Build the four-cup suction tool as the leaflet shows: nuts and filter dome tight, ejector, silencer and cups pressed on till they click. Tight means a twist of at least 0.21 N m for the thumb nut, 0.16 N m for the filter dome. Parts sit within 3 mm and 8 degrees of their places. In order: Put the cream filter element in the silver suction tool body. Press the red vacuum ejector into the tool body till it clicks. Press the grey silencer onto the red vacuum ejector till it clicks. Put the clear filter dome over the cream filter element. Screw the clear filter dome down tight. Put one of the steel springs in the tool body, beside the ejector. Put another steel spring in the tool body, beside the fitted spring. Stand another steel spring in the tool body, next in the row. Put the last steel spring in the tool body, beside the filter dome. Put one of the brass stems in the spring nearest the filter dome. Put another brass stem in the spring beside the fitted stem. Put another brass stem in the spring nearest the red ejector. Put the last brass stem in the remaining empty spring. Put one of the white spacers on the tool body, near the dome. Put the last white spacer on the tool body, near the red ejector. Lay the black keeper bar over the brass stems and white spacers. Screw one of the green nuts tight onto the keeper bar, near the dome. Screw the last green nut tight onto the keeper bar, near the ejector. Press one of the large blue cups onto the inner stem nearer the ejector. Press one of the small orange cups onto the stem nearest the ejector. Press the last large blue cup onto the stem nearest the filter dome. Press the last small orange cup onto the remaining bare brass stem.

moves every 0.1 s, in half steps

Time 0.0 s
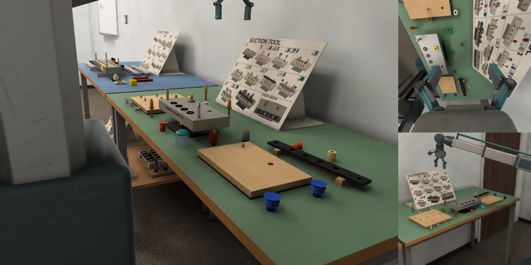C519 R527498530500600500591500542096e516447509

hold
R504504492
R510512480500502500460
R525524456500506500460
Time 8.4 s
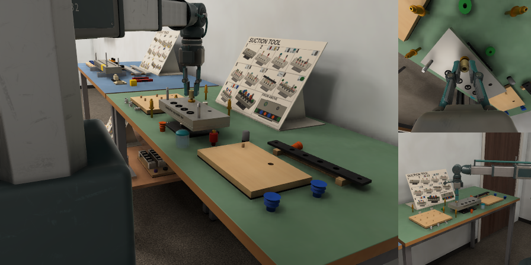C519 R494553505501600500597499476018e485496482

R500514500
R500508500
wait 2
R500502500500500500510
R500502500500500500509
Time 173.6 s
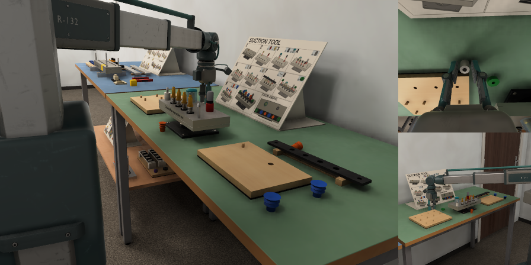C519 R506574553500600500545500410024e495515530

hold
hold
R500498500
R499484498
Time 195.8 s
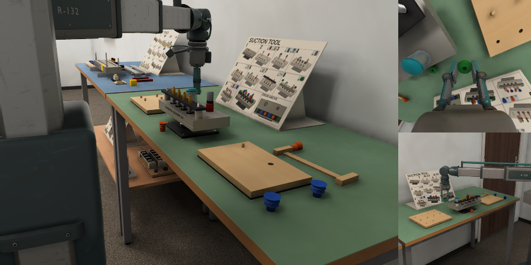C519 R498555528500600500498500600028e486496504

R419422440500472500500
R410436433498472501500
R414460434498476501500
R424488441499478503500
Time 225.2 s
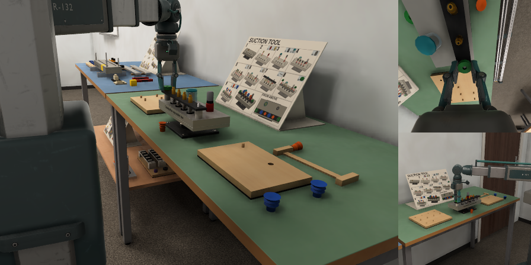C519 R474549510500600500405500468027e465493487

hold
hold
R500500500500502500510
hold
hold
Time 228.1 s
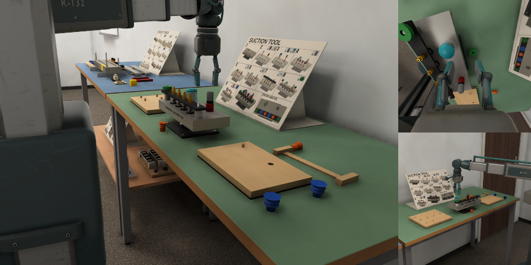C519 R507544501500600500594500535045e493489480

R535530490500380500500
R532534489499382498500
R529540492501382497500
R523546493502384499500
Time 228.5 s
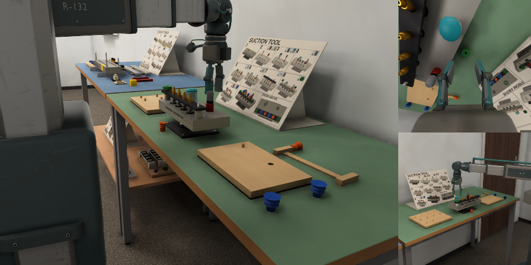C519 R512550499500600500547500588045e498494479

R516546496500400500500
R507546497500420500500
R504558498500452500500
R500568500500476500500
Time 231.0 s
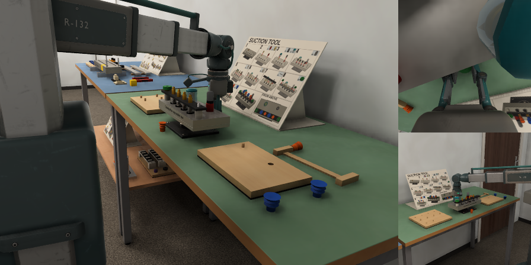C519 R514574499500600500493500600029e500515479

hold
R500494500
R500480500
R500456500
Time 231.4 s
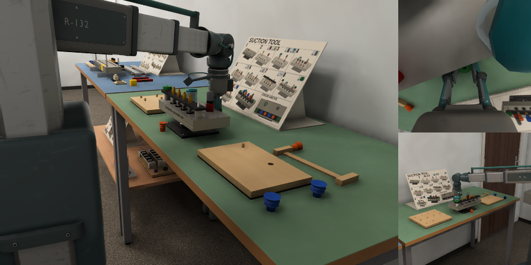C519 R514573499500600500493500600028e500514479

R500426500
R500402500
R499386498500498500500
R497384486500494500500
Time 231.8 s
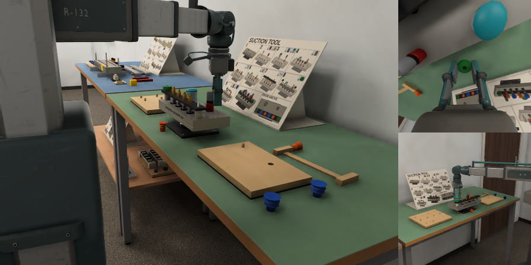C519 R514555499500600500492500600028e500500478

R489390468500486500500
R480406441500480500500
R472426416500476500500
R467448399500474500500
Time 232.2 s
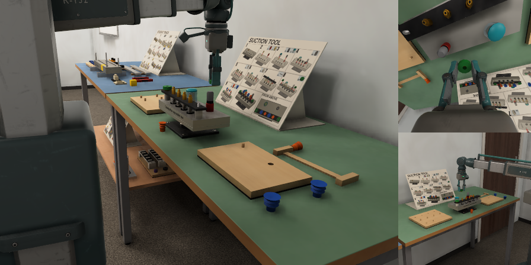C519 R511539488500600501481499598028e497486470

R463466390498472501500
R462486386498472501500
R461502384498472501500
R465518393500474500500
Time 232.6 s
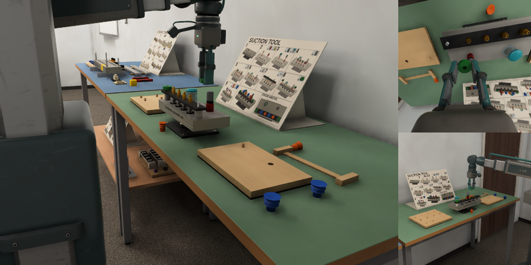C519 R505537471500600500466500594028e490483451

R470534411500478500500
R479540439500484500500
R488538466
R497528486499496498500
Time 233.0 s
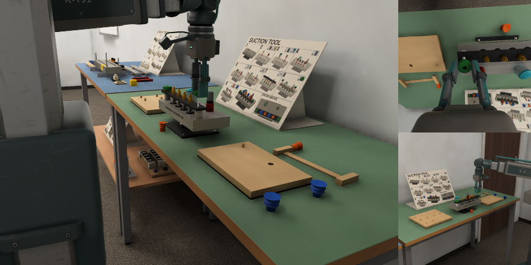C519 R501543458500600501456499590028e485488439

hold
hold
hold
R500504500499500503500
R500508500498500505500
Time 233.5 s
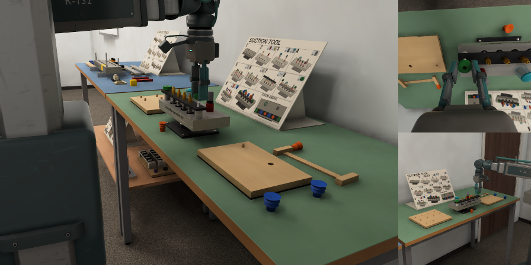C519 R501545458500600500456500590028e484490439

R500516500
R500520500
R499518498
R500512500
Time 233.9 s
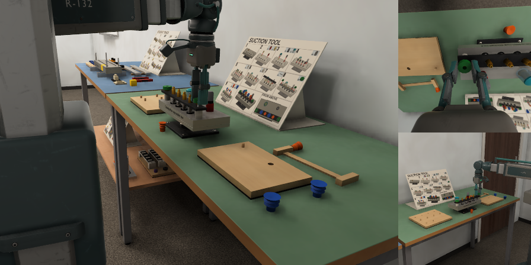C519 R501548457498600499456500590028e485492439

R500506500
hold
hold
R500504500500544500500
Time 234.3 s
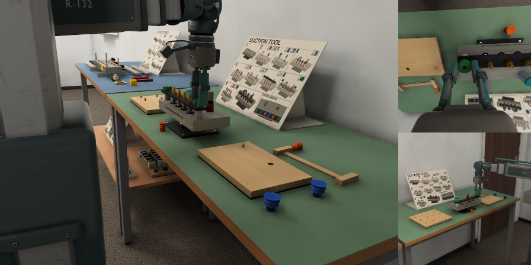C519 R501548458498600500456500590028e485492439

R500504500500590500500
R500504500500622500500
R500504500500632500500
R500504500500634500500
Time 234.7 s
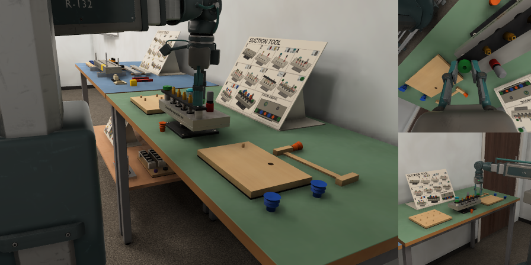C519 R501548457498600501525499597028e485492438

R500504500500634500500
R500504500500634500500
R500504500501634502500
R500504500500634500500
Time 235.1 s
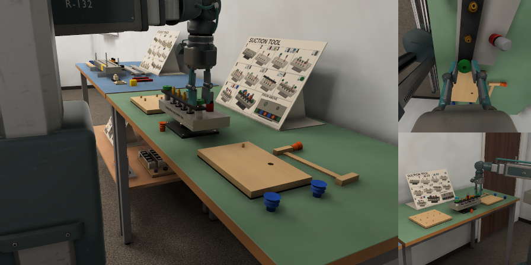C519 R501548457499600502587500549028e485492438

R501504502500634500500
R501504502500634500500
R501504502500636500500
R501504502500636500500
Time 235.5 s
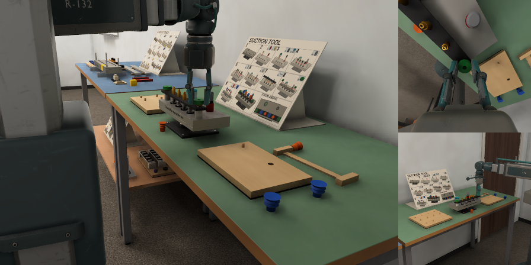C519 R501548457501600502596500471028e484492438

R503504501500634500500
R503504501500634500500
R503504501500634500500
R502504499500634500500
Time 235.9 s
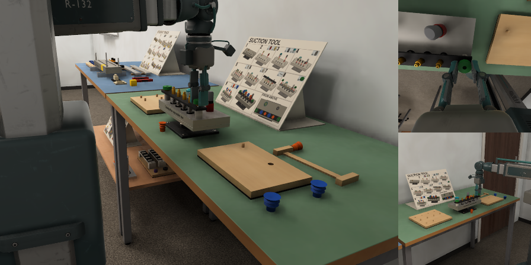C519 R501548457502600501546500411028e483492438

R502504499500634500500
R502504499500636500500
R502504499500636500500
R502504499500634500500
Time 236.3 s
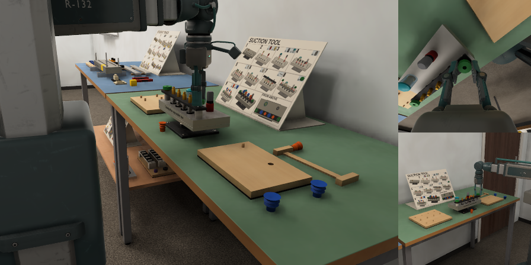C519 R501548458502600499467500406028e483493439

R502504499500634500500
R502504499500634500500
R502504499500636500500
R502504499500636500500
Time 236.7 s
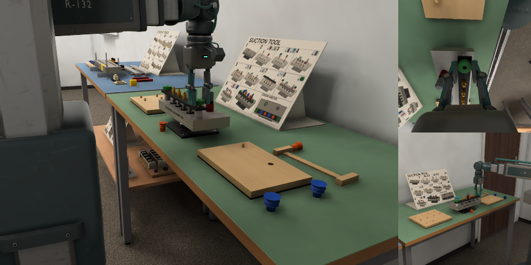C519 R501548458501600498409500458028e484493440

R502504499500634500500
R501504497500634500500
R501504497500628500500
R501504497500590500500
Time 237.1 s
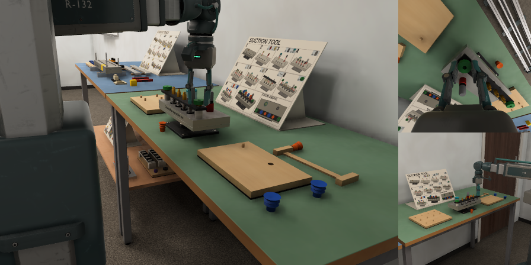C519 R501548458499600499406500534028e485493440

R499504498500548500500
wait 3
R500500500
hold
hold
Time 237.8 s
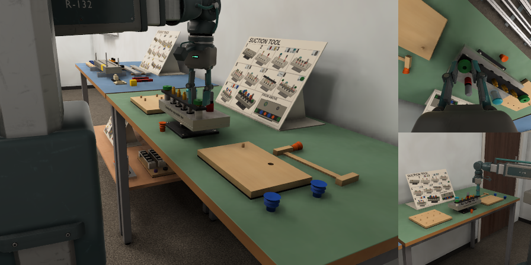C519 R501548458499600499411500546028e485493440

hold
R500502500500496500510
R499504498500486500508
R501504497500448500500
R501504497498408501500
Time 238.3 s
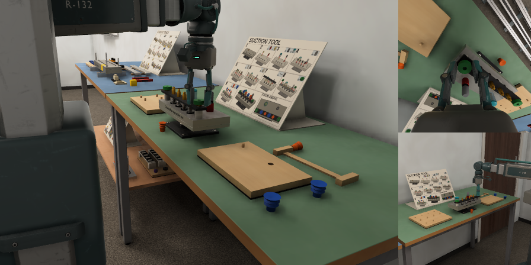C519 R501549457499600498404500529037e485493439

R500502500500380500500
R500500500500370500500
R500500500500366500500
R500500500500366500500
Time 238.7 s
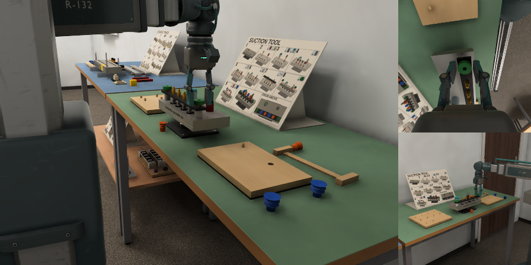C519 R501549457501600498412500453037e484493439

R500500500500364500500
R500500500500366500500
R501500502500366500500
R501500502500366500500
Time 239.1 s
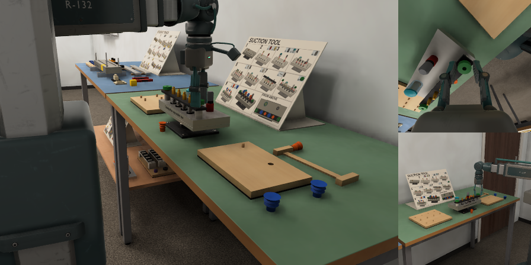C519 R501549457502600499474500404037e483493439

R501500502500364500500
R500500500500364500500
R500498500500366500500
R500498500500366500500
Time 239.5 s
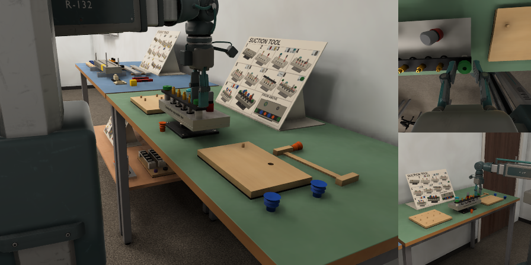C519 R501549458502600501552500415037e483493438

R500500500500366500500
R500500500500364500500
R500500500500364500500
R500500500500366500500
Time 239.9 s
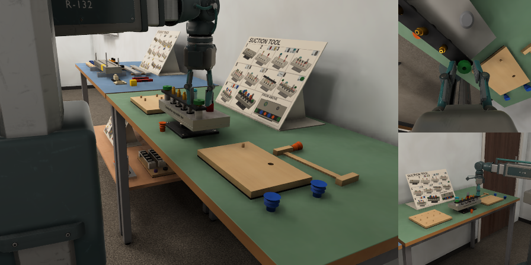C519 R501549458500600502598500480037e484493438

R500500500500366500500
R500500500500366500500
R500500500500366500500
R500500500500366500500
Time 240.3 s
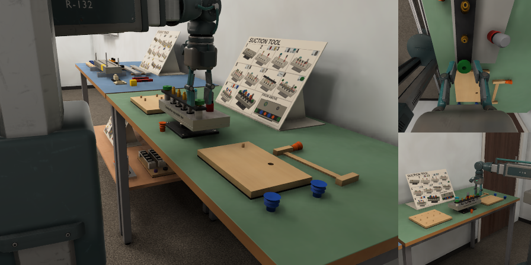C519 R501549458499600502582500558037e485493438

R500500500500364500500
R500500500500364500500
R498500501500364500500
R498500501500366500481
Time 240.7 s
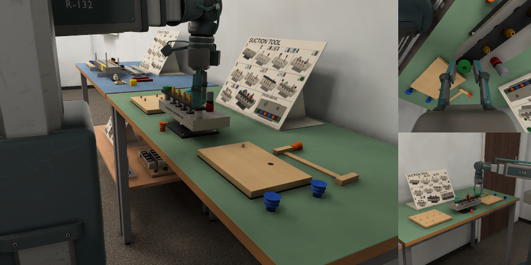C519 R501549458498600500513500599037e485493439

R499500498500366500500
R499498498500380500500
R500500500500456500500
R500500500500542500500
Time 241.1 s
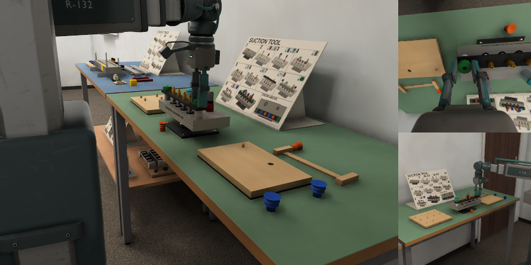C519 R501549457498600499462500592029e485493439

R500500500500606500500
R500500500500628500500
R500500500500634500500
R500500500500634500500
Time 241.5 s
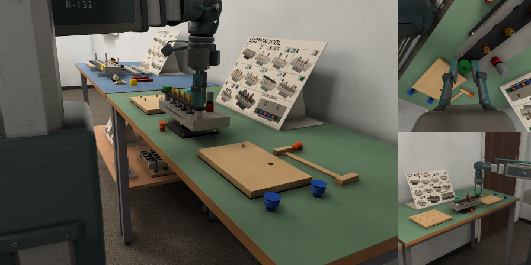C519 R501549458498600501535500594028e485493439

R500500500500634500500
R500500500500634500500
R500500500500636500500
R500500500500636500500
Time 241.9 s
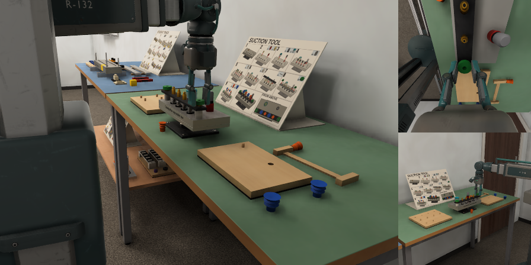C519 R501549458499600502592500538028e485493438

R500500500500636500500
R500500500500634500500
R500500500500634500500
R502500499500634500500
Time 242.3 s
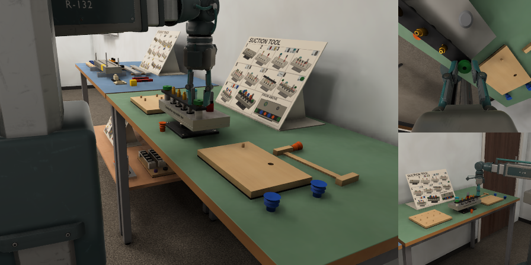C519 R501549458501600502591500459028e484493438

R502500499500634500500
R502500499500636500500
R502500499500636500500
R500500500500636500500
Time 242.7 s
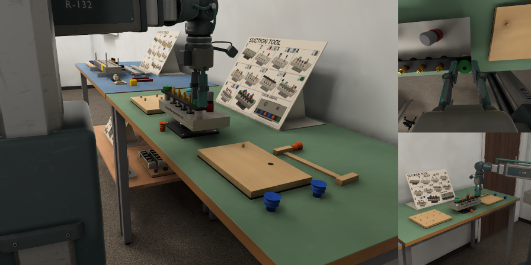C519 R501549457502600501532500405028e483493438

R502500499500634500500
R502500499500634500500
R502500499500634500500
R502500499500636500500
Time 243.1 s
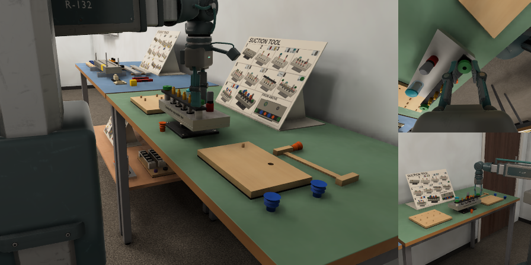C519 R501549457502600499453500412028e483493439

R502500499500636500500
R500500500500634500500
R500500500500634500500
R500500500500634500500
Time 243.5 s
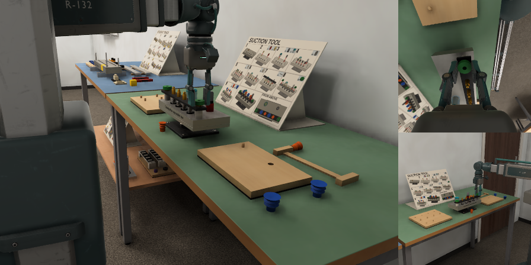C519 R501549457500600498404500474028e484493440

R500500500500636500500
R500500500500628500500
R500500500500590500500
R500500500500546500500
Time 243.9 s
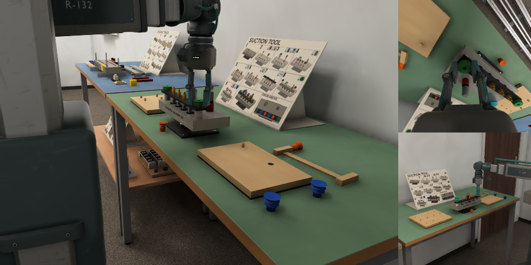C519 R501549457499600498408500540028e485493440

hold
hold
hold
R500500500500496500510
R500500500500486500508
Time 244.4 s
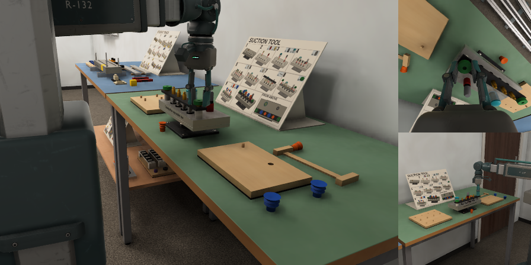C519 R501549457499600498409500541028e485493440

R500500500500450500500
R500498500500408500500
R500498500500380500500
R502500499500370500500
